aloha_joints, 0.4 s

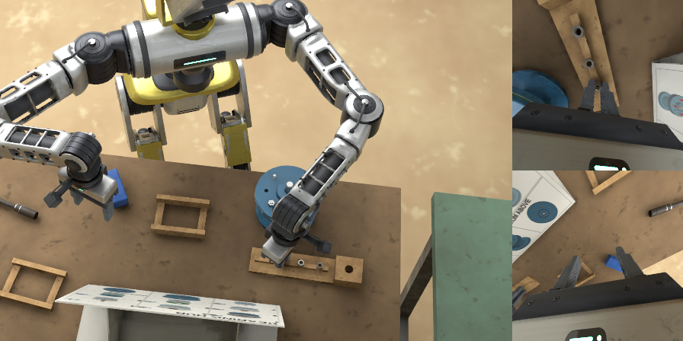R joints 87 68 -64 117 -80 111 -83, 362 -294 961, 0 0 -100, -72 -70 0, 65. L joints 89 19 -92 73 90 -88 90, 523 83 832, -1 0 -100, 59 -81 -1, 12. Torso joints 307. Base. Camera 1249 -288 2466, -50 20 -84, 28 96 6
[1.551, 0.336, -1.607, 1.273, 1.567, -1.532, 1.565, 0.11, 1.527, 1.179, -1.123, 2.048, -1.390, 1.941, -1.446, 0.59, 0.307, 0.000, 0.000, 0.000]

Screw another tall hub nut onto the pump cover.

[1.614, 0.346, -1.585, 1.290, 1.612, -1.590, 1.571, 0.00, 1.523, 1.181, -1.125, 2.051, -1.392, 1.937, -1.446, 0.59, 0.308, 0.000, 0.000, 0.000]
